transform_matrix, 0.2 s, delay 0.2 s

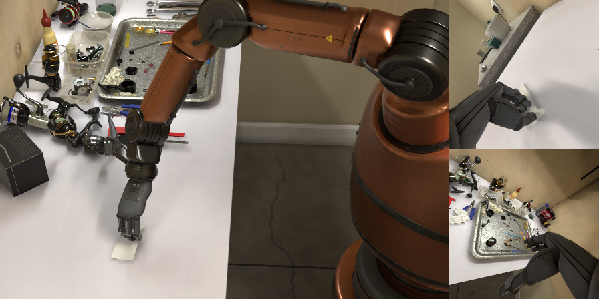R 590 64 224, 0 0 -100, 100 0 0, 81, tips 13 -10 103, 18 89 104, 3 90 105, -11 90 102. L 390 522 12, 1 0 -100, 57 -82 1, 12, tips 13 -27 104, 17 -52 105, 4 -52 105, -11 -53 102. Camera -431 1002 1038, 56 -50 -66, -67 -74 0
right matrix: 0.000 1.000 0.000 0.590 1.000 0.000 0.000 0.064 0.000 0.000 -1.000 0.224; gripper: 0.081; thumb: 0.013 -0.010 0.103; index: 0.018 0.089 0.104; middle: 0.003 0.090 0.105; ring: -0.011 0.090 0.102
left matrix: 0.824 0.567 0.015 0.390 0.567 -0.824 0.000 0.522 0.012 0.008 -1.000 0.012; gripper: 0.012; thumb: 0.013 -0.027 0.104; index: 0.017 -0.052 0.105; middle: 0.004 -0.052 0.105; ring: -0.011 -0.053 0.102

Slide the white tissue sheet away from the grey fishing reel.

right matrix: 0.000 1.000 -0.001 0.590 1.000 0.000 0.000 0.065 0.000 -0.001 -1.000 0.223
left matrix: 0.824 0.566 0.014 0.390 0.566 -0.824 -0.003 0.521 0.009 0.010 -1.000 0.009; gripper: 0.020; thumb: 0.013 -0.022 0.105; index: 0.018 -0.056 0.106; middle: 0.003 -0.055 0.106; ring: -0.010 -0.053 0.102
